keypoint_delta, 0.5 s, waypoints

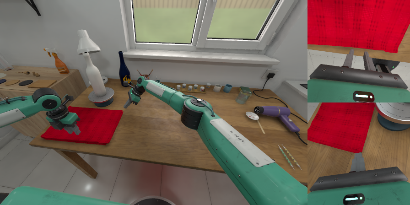R -189 510 538, -64 74 -21, -31 1 95, 0. L -398 471 314, 0 100 -1, 99 0 -15, 29. Camera 1307, 0 66 75, 100 0 0

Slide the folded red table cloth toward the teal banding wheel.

R500500500 L378499516488500502508500499
